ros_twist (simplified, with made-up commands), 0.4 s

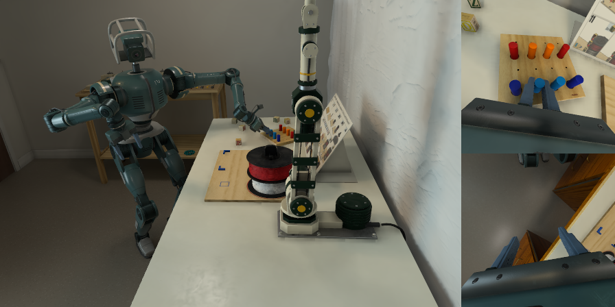R 479 -281 179, -2 25 -97, -5 97 25, 80. L 525 492 36, 43 64 -63, 84 -55 1, 16. Base. Camera 1806 -759 786, -72 54 -44, 62 78 -6

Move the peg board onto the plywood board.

right_twist: {linear: {x: 0.000, y: 0.000, z: 0.000}, angular: {x: 0.00, y: 0.00, z: 0.00}}
right_gripper: {position: 0.080}
left_twist: {linear: {x: -0.076, y: -0.138, z: -0.002}, angular: {x: 0.00, y: 0.00, z: 0.15}}
left_gripper: {position: 0.000}
cmd_vel: {linear: {x: 0.000, y: 0.000}, angular: {z: 0.000}}
